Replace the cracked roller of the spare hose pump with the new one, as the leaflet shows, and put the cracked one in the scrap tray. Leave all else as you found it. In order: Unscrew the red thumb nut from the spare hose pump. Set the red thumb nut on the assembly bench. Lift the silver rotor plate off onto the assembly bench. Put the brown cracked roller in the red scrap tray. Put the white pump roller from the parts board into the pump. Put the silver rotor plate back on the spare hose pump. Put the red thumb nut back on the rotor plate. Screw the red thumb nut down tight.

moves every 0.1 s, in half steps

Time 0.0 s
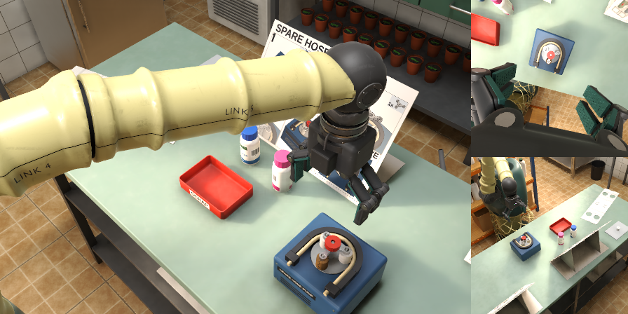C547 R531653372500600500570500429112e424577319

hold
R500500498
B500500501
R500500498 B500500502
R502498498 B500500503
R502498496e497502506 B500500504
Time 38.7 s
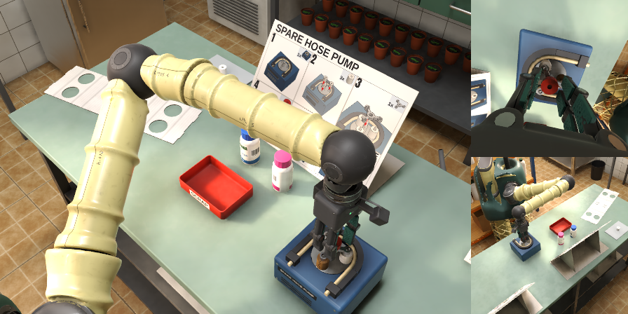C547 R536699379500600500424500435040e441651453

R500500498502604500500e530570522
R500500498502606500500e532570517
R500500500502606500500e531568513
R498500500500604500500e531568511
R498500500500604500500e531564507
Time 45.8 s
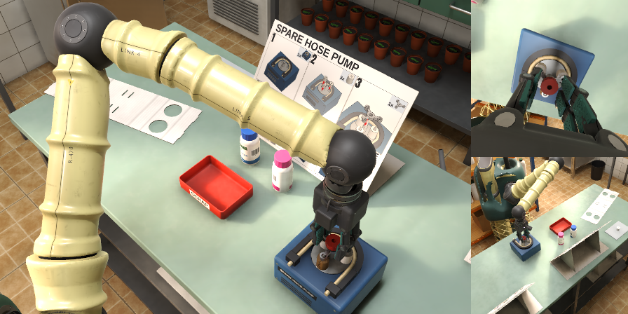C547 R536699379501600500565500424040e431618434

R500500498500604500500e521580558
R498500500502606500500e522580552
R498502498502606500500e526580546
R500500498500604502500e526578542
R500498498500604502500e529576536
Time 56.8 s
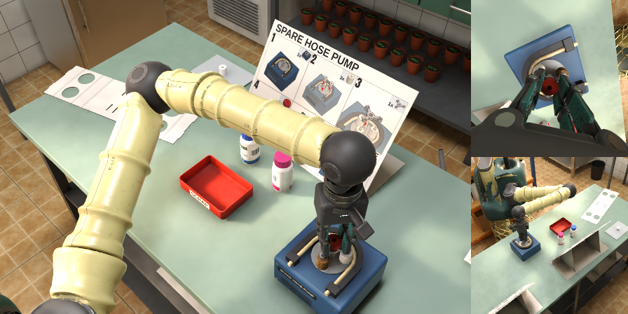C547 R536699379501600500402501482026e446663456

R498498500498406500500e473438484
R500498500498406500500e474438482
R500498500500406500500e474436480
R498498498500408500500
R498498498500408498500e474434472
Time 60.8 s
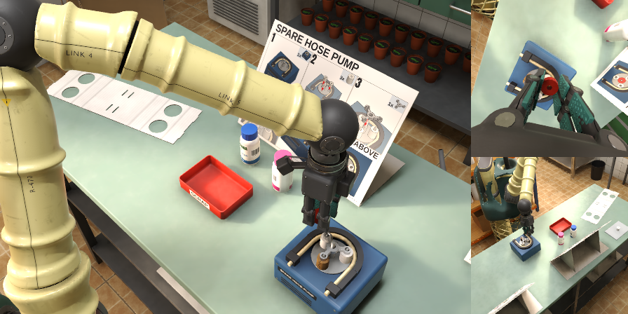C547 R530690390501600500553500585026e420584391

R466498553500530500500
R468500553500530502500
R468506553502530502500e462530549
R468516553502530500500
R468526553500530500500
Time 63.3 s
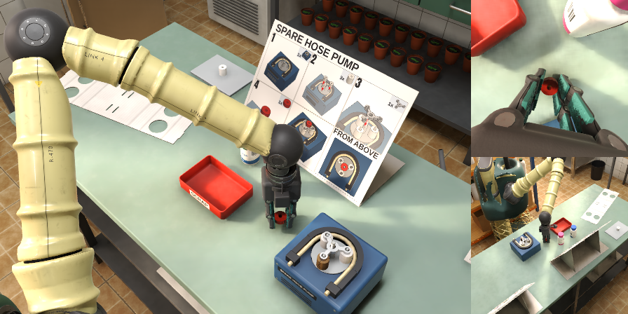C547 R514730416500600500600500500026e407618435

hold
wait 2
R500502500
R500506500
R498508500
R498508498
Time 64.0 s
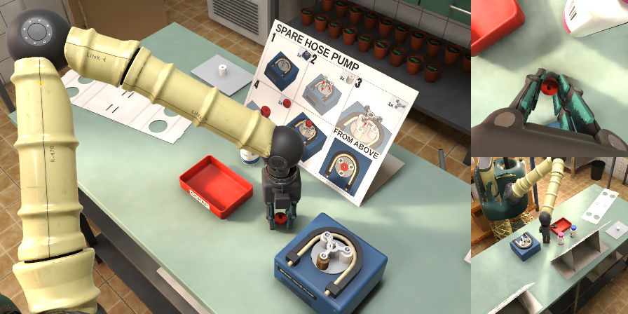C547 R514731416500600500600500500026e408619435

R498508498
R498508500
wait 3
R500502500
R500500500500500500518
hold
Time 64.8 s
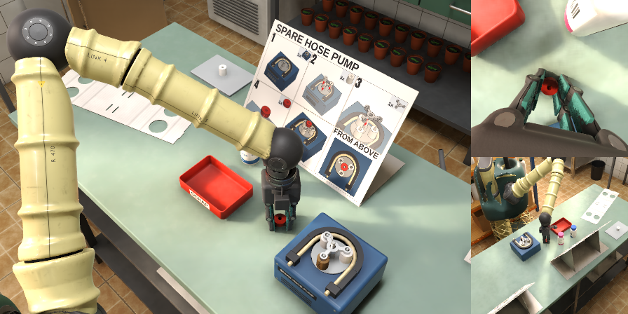C547 R514732416500600500600500500026e408619435

hold
hold
hold
hold
R500488500e494502501
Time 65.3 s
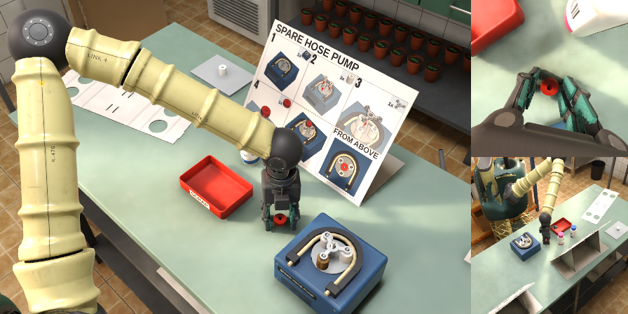C547 R514732416500600500600500500044e408619435

R500474500
R498464500
R498458500e483490489
R500450498
R502444498500502500503e483486485
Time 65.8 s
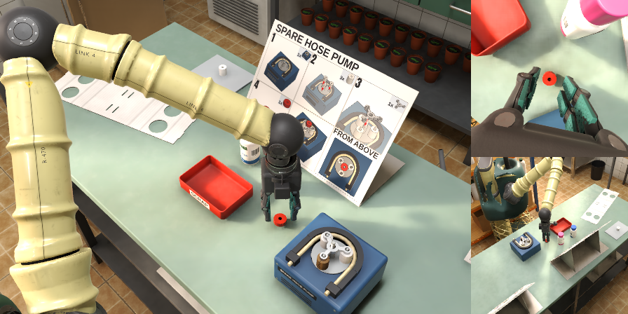C547 R514723416500600500600500500044e404616433

R503434492500512500500
R503428488500522500508e481494494
R505428486500526500500
R509432485500528500505e492500497
R514436475500528500500
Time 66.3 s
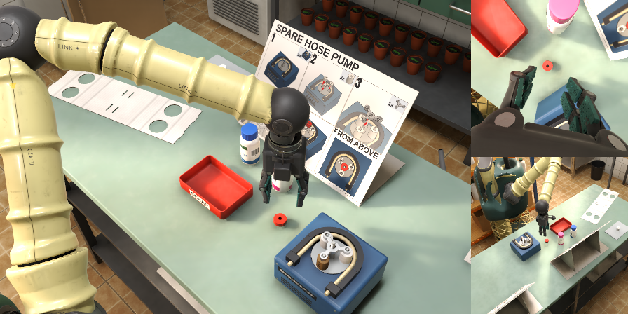C547 R516702413501600500598499479058e400614430

R521444464500528500506e516496497
R530450451500528502500
R537456441500528502504e546490496
R540470432500526500500
R540482432498526500506e554496501
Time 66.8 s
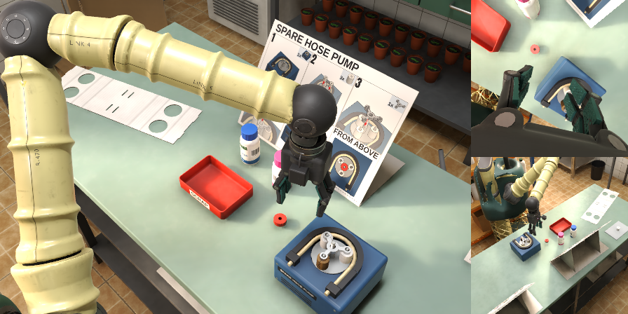C547 R523691400500600501590500457069e409611428

R540492432498528500500
R539500435500528500500e560502503
R533506441500526500503
R528506449498526498500
R521510462498526498500e539512509
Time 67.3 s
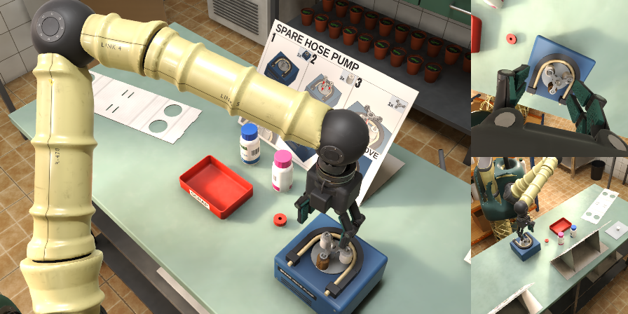C547 R533691384500600500577500436079e424611428

R514512471500522500500
R510520481500512500500
R507524487e519510506
R503516494
hold
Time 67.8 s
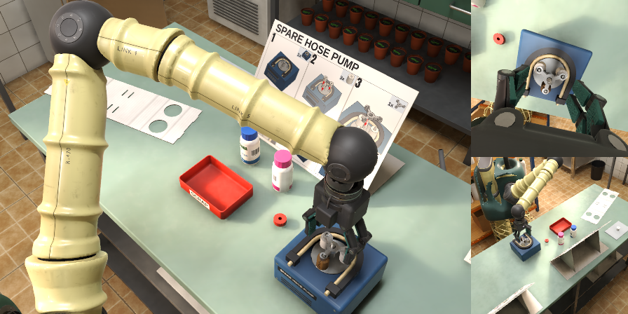C547 R536696379500600500570500428079e430613430

hold
hold
hold
hold
R498508500500500500503
R498516502
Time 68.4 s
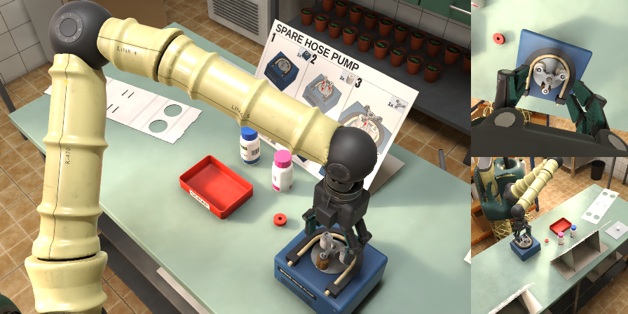C547 R536696379500600500570500428079e430613430

R498524502500500500497
R500526502500500500495
R500524502e507510509
R498520502
R498512502
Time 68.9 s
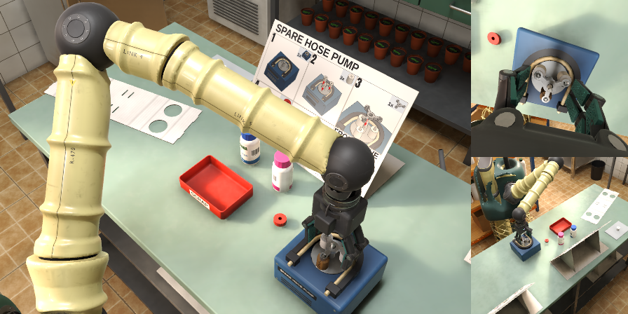C547 R536703380500600500570500428077e432615432

hold
hold
R500498498500500500482
hold
R498500500
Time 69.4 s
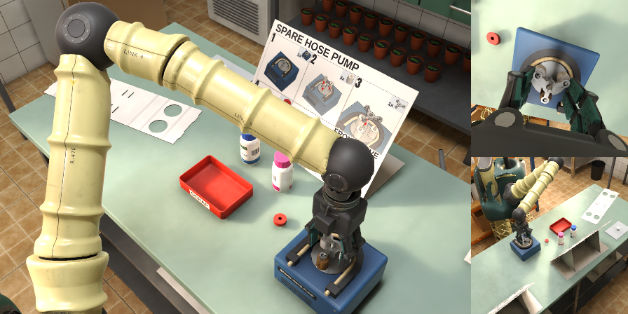C547 R536703379500600500570500428062e432615431

hold
hold
R498502500500502500495
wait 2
R498500500500500500500
R498498500
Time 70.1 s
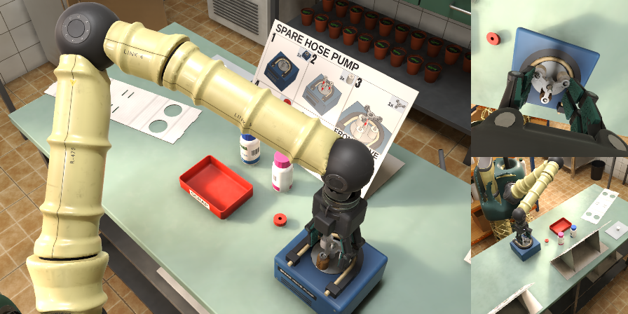C547 R536703379500600500570500428062e432615431

R498494500
R500490500
R498490500
R498492500
R498488500
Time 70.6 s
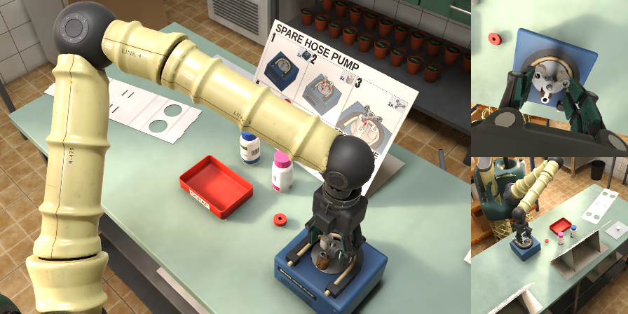C547 R536701379500600500570500428062e431614431

R498482500
R498478500e494500501
R498478500
R498478500
R498480500
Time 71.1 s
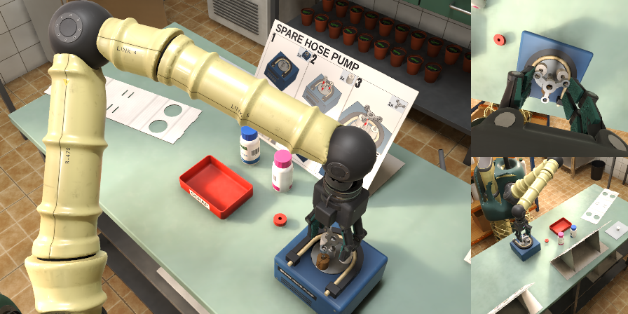C547 R536696380500600500570500428062e430613430

R500488500
R500496500
hold
hold
hold
hold
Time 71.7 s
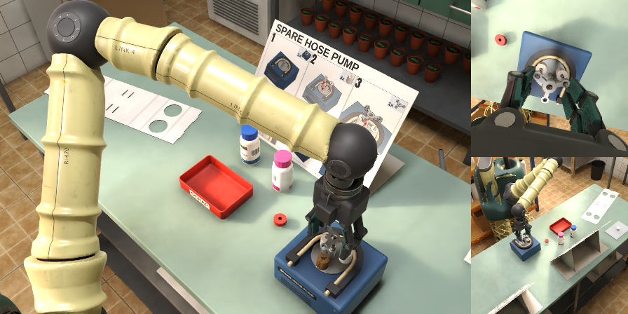C547 R536695380500600500570500428062e429613430

R494490502
R490482505
R485482509e478504506
R479490512
R471498516
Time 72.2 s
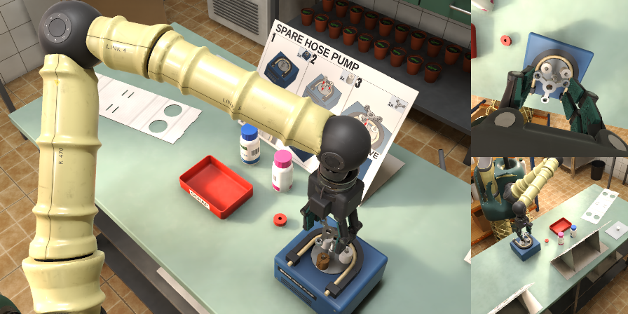C547 R533692381501600500570500428062e425613430

R466498521
R460498525e455512514
R454500528
R450504530
R446504529e441516511
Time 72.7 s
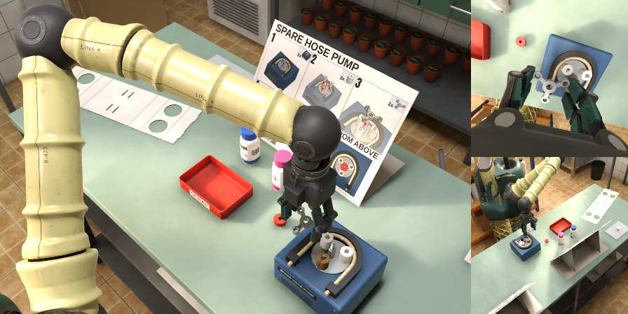C547 R522693388501600500570500428062e412616433

R446508531
R447514535
R445522537e439528511
R445530535
R449536532
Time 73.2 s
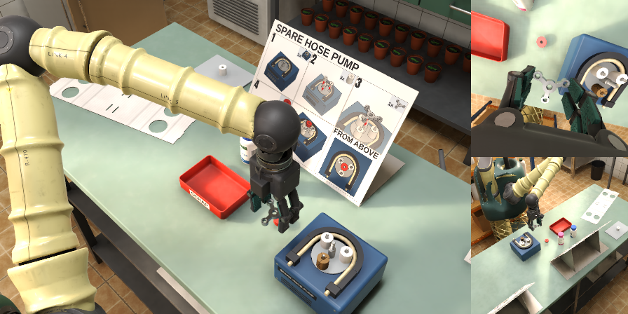C547 R508698397501600500570500428062e395623436

R456540528e455528512
R467544519
R477548516
R485554511e493526515
R487558507
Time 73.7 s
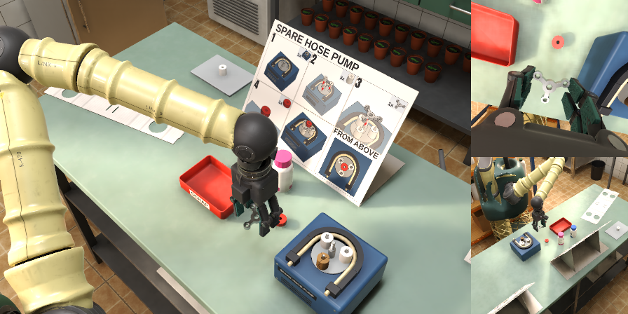C547 R500711403500600500570500428062e387630440

R492556505e504524518
R496554500
R498550498
R500544498e511518513
R498536500
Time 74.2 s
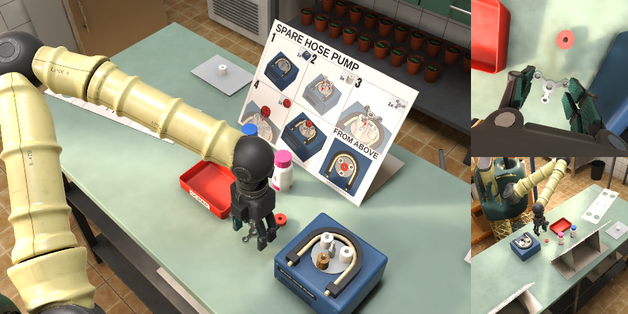C547 R499725403500600500570500428062e390635444

R498532500
R500526502
R500520500e505512510
hold
R498502500
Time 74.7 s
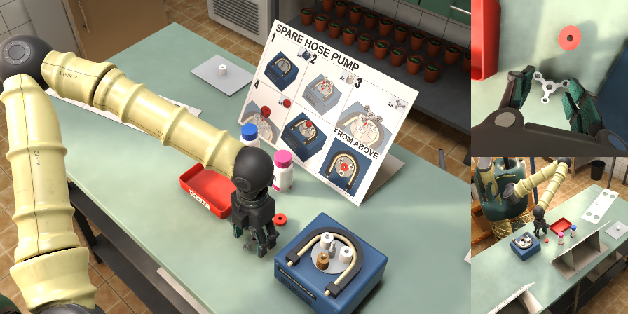C547 R498731404500600500570500428062e391638446

hold
hold
R500500500
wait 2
R500502500
R500506500
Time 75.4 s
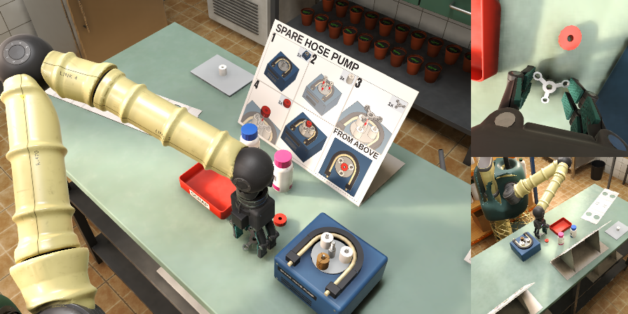C547 R498732404500600500570500428062e391638446

R500508500
R500508498
R500506498
R500504500
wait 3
R500504500
R500506500
hold
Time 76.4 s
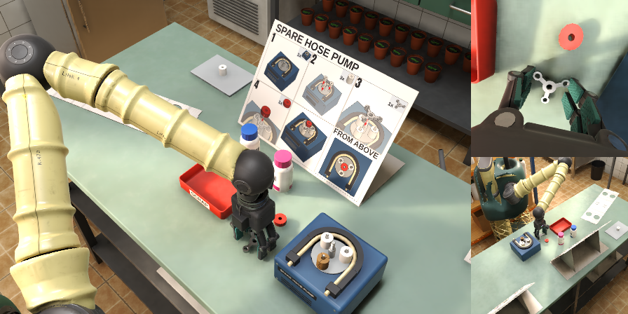C547 R498733403500600500570500428062e392638446

hold
hold
hold
R500504500500500500514
hold
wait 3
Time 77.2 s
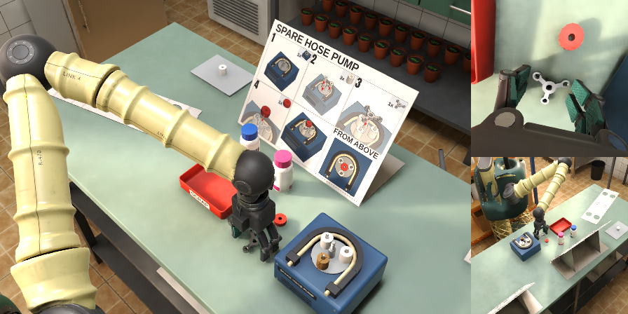C547 R499734403500600500570500428076e393638446

hold
R500486500
R498474498e490492495
R498464498
R500458500
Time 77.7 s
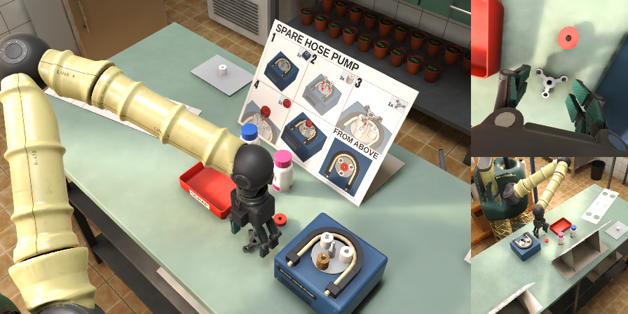C547 R498729403500600500570500428076e391637445

R500450500e485484487
R502444498500500500503
R504438496500500500503e489478483
R507432491500500500489
R513430487e500472482
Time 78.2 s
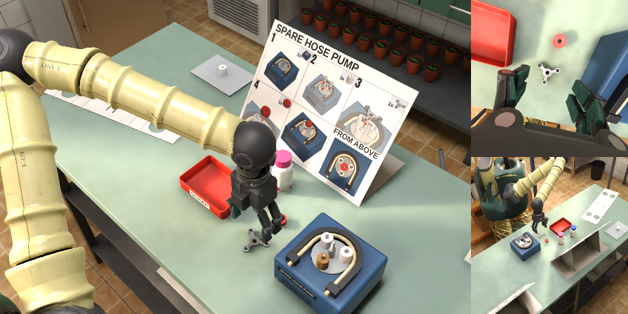C547 R500712402501600500570500428071e388630440

R517430485500500500483
R524438480e521470484
R532444471500500500495
R543452462e549468486
R550460454498500500494
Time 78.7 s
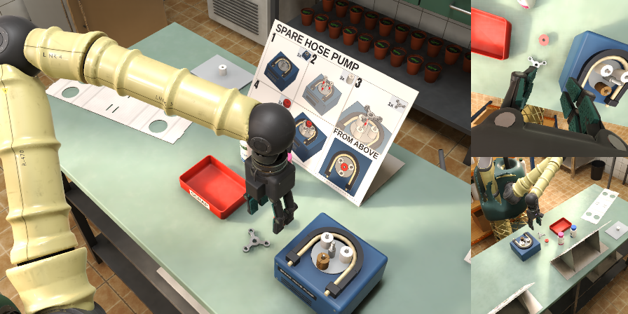C547 R508696395501600501570500428052e394622435

R554474451e569470488
R554486451500500500495
R556494451e575478488
R554500451500500500497
R550504456
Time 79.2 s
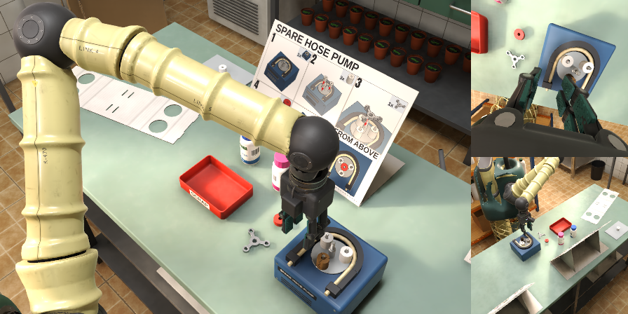C547 R522693383500600501570501428040e414614431

R541504460e557488489
R531504467
R524508476
R517516483
R509520489
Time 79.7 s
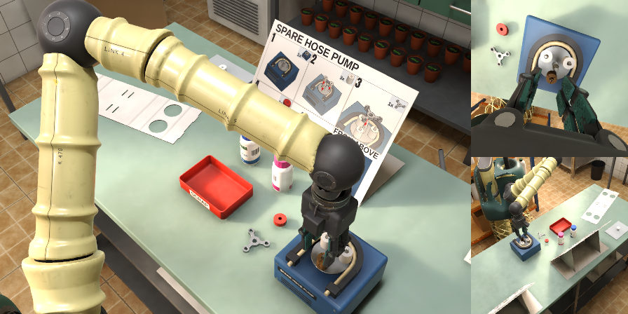C547 R531697375500600501570501428040e426611429

R504514496
hold
hold
hold
hold
R500510500500500500503e503508508
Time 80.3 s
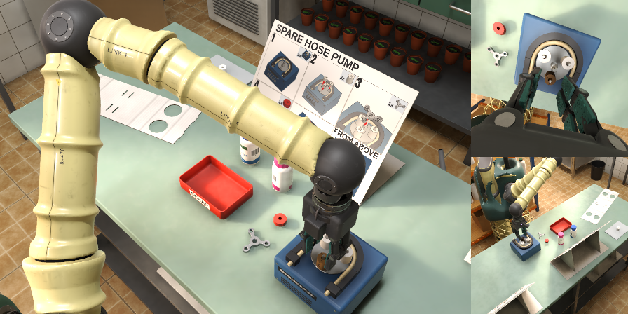C547 R531698374500600500570500428040e427611428

R502520500
R502528500500500500494
R502530500500500500494
R500526498
R498522500e507510507
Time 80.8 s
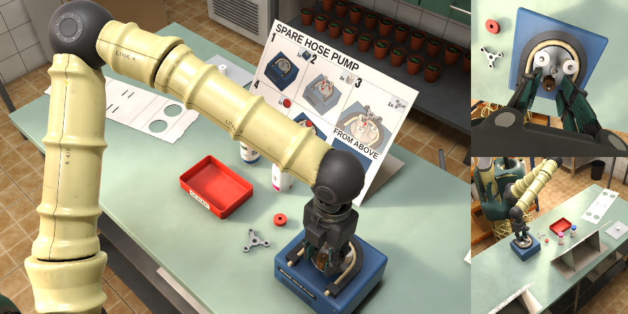C547 R532704374500600500570500428037e430613429

R498514500
hold
hold
R498498498500500498479
hold
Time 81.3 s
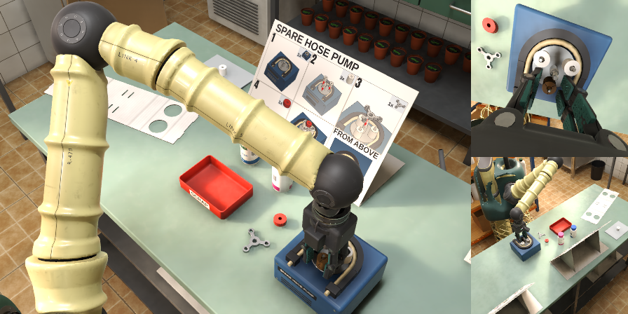C547 R531707374500600500570500428036e430614430

R500498500500500500500
hold
hold
hold
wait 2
R500494500
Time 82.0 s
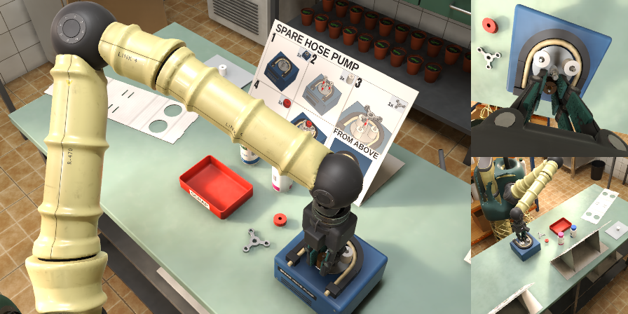C547 R531706374500600500570500428020e431614430

R500490498
R500486498
R498486500
R498482500
R498476500
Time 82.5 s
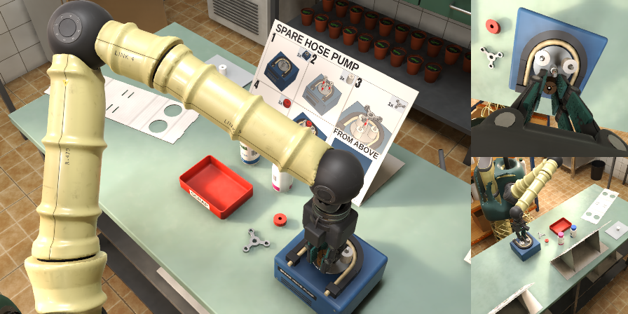C547 R531703374500600500570500428020e429613429

R500468498e492496499
R500466498
R500468498
R498472498
R498482500
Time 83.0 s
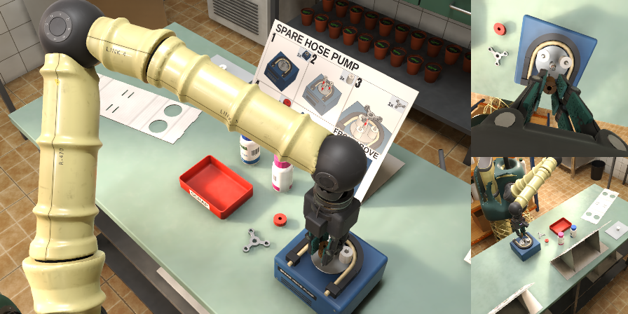C547 R531695374501600500570500428020e427611428

hold
hold
hold
hold
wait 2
R494490504e493504507
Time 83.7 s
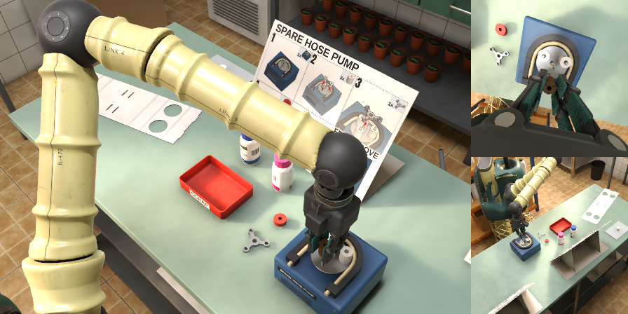C547 R531694374500600500570500428020e427611428

R489482509
R483482517
R480486524
R474492530e463512513
R469498535
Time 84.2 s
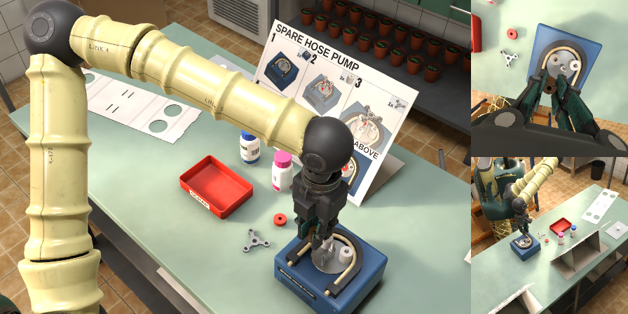C547 R526691380501600500570500428020e419612430

R466500543
R462500547e447520517
R456500552
R453502556e435526516
R448502555
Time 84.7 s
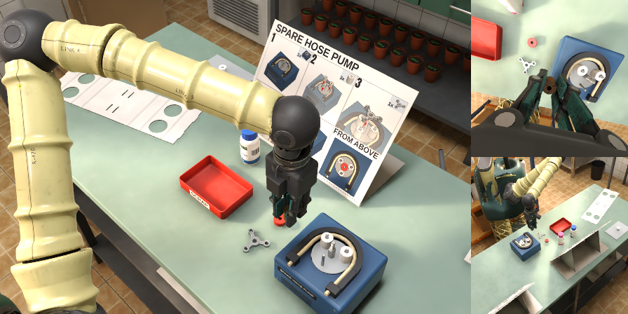C547 R515692394501600500570499428020e404618434

R448502555e433526510
R449504557
R449510559e437532509
R449516561
R447522563e436538507
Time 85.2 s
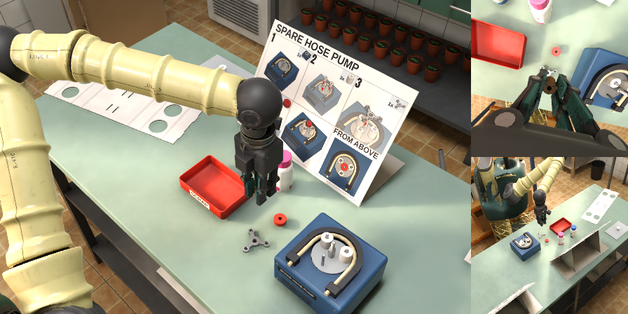C547 R501694410501600500570499428020e385626437

R449524563
R451526560e440540505
R453528558
R453530556e448540502
R455532556
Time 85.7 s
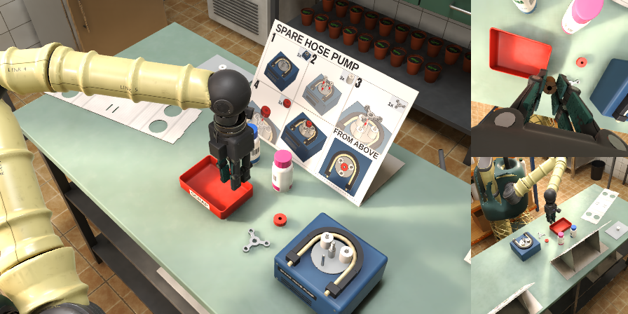C547 R488702426501600500570499428020e369637438

R457536558e454540502
R460542554
R462546547e462540503
R469546535
R476546526
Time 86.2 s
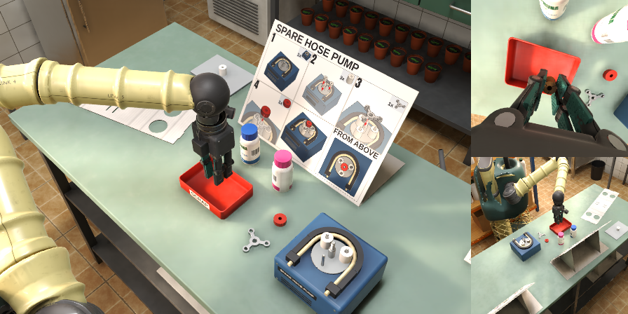C547 R478714438501600500570499428020e358648439

R487546515e489530507
R493544509
R495542506
R494540502e497522508
R496536500
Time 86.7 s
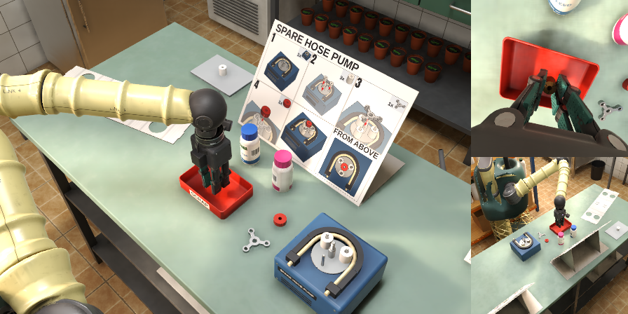C547 R476726440500600500570500428020e356655441

R498528500
R500516500
hold
hold
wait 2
R500500500500500500523
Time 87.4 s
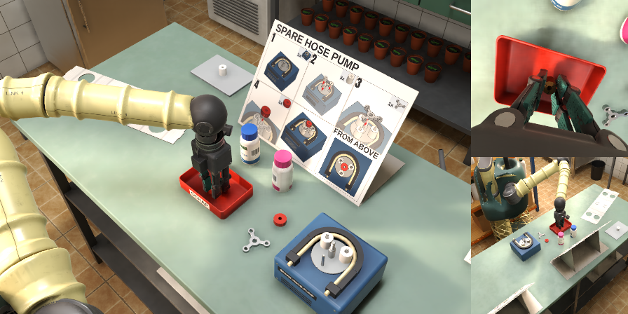C547 R476729440500600500570500428020e357656441

hold
hold
hold
hold
hold
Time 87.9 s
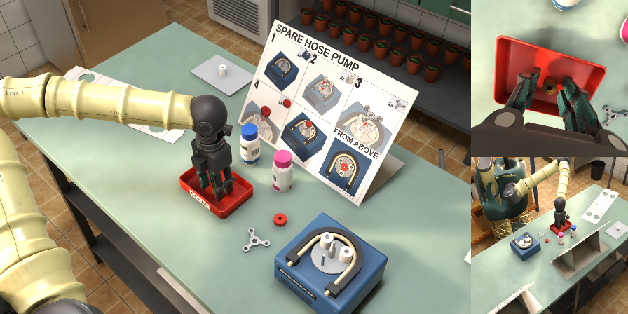C547 R476729440500600500570500428043e357657442

R498486498
R498472498e496492494
R498460500
R500456502
R498450502e497478488
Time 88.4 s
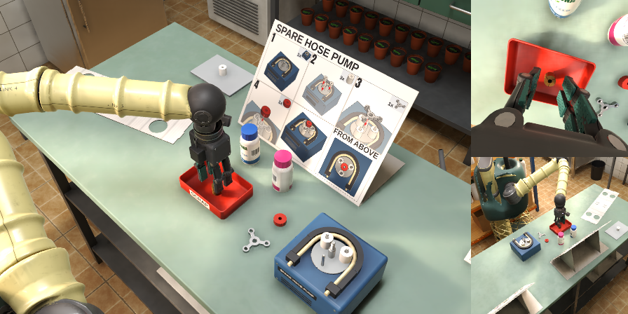C547 R476720441500600500570500428043e356653440

R496448504
R491452513e489496493
R488456519e487550515
R482460524e487596533
R475460536e489612535
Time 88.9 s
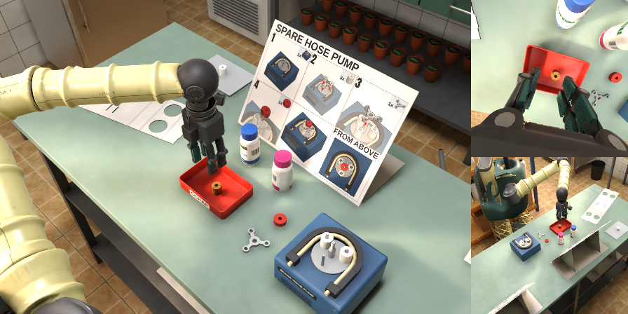C547 R473708445501600500570500428043e353660441

R468458545e492602529
R465470555e496590522
R465482565e498580518
R462490575e499576514
R459492586e501568510
